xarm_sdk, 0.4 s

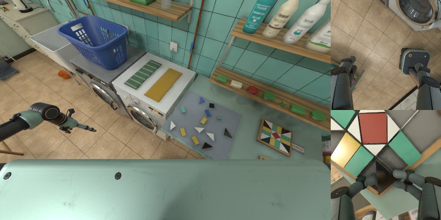R 19 -745 19, 0 0 -100, 47 -88 0, 29, tips 0 -25 130, 12 22 130, -12 21 131. L 345 511 158, 0 0 -100, 0 -100 0, 126, tips 0 75 145, 12 -74 147, -12 -74 147. Base. Camera 118 0 801, 50 0 -87, 0 -100 0
right.set_servo_cartesian([19.2, -745.2, 19.3, -179.9, 0.1, 28.0])
right.set_gripper_position(194)
right.move_thumb(0.0, -24.9, 130.0)
right.move_index(11.5, 21.7, 130.5)
right.move_middle(-11.5, 20.5, 130.9)
left.set_servo_cartesian([344.9, 510.8, 157.6, 179.9, 0.1, 0.0])
left.set_gripper_position(850)
left.move_thumb(0.0, 75.1, 145.5)
left.move_index(11.5, -74.1, 146.5)
left.move_middle(-11.5, -74.1, 146.5)
base.move(0.0, 0.0, 0.0)

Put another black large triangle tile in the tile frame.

right.set_servo_cartesian([19.2, -745.2, 19.5, -179.9, 0.1, 28.0])
right.set_gripper_position(270)
right.move_thumb(0.0, -29.9, 130.1)
right.move_index(11.5, 26.6, 130.6)
right.move_middle(-11.5, 26.7, 131.0)
